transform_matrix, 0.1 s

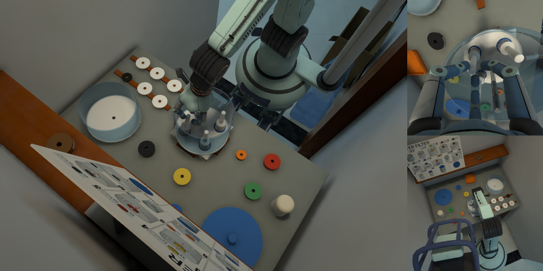R 377 -70 134, 12 -12 -99, -71 69 -17, 24, tips 0 -20 147, 18 10 147, -18 10 146. Base. Camera 713 192 916, -36 -22 -91, -62 79 6
matrix: -0.699 -0.705 0.120 0.377 -0.715 0.688 -0.123 -0.070 0.004 -0.172 -0.985 0.134; gripper: 0.024; thumb: 0.000 -0.020 0.147; index: 0.018 0.010 0.147; middle: -0.018 0.010 0.146
base: 0.000 0.000 0.000

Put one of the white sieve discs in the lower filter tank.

matrix: -0.699 -0.705 0.122 0.378 -0.715 0.688 -0.123 -0.070 0.003 -0.173 -0.985 0.163; thumb: 0.000 -0.021 0.147; middle: -0.017 0.010 0.146
